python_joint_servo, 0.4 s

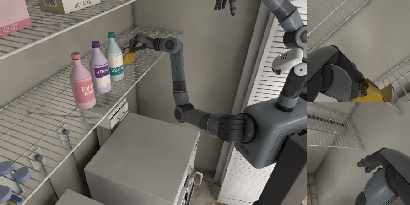R joints 154 28 -98 37 120 -102 40, 511 3 1692, 0 0 -100, 100 0 0, 96, tips 17 -13 122, 29 106 124, 6 107 125, -18 107 121. L joints 61 19 12 92 -36 -80 21, 656 429 1505, 52 51 -69, -49 -48 -73, 0, tips 16 -38 124, 24 -52 125, 6 -53 126, -13 -47 121. Torso joints 798. Camera -411 765 1955, 75 -32 -58, -38 -92 1
right.servo_j([2.686, 0.495, -1.717, 0.638, 2.101, -1.776, 0.702])
right.gripper.move(0.096)
right.move_thumb(0.017, -0.013, 0.122)
right.move_index(0.029, 0.106, 0.124)
right.move_middle(0.006, 0.107, 0.125)
right.move_ring(-0.018, 0.107, 0.121)
left.servo_j([1.067, 0.332, 0.203, 1.606, -0.626, -1.403, 0.365])
left.gripper.move(0.000)
left.move_thumb(0.016, -0.038, 0.124)
left.move_index(0.024, -0.052, 0.125)
left.move_middle(0.006, -0.053, 0.126)
left.move_ring(-0.013, -0.047, 0.121)
torso.move(0.798)

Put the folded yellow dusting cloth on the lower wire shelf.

right.servo_j([2.686, 0.493, -1.717, 0.636, 2.101, -1.776, 0.701])
left.servo_j([1.020, 0.269, 0.204, 1.695, -0.637, -1.526, 0.332])
left.move_thumb(0.018, -0.057, 0.118)
left.move_index(0.023, -0.040, 0.121)
left.move_middle(0.006, -0.046, 0.123)
